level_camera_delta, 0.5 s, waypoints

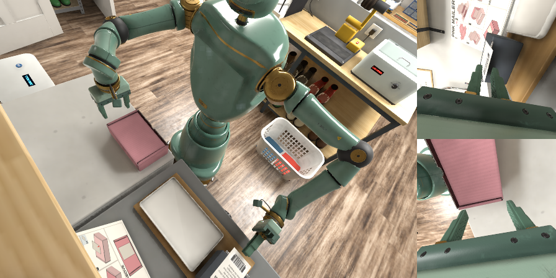R -204 624 448, 0 100 0, -74 0 -67, 75. L 285 693 3, -73 11 -68, 8 99 8, 18. Base. Camera 785, 19 85 50, 98 -22 0

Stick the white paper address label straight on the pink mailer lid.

R500500500500500500500 L482506483498499501500 B500500500
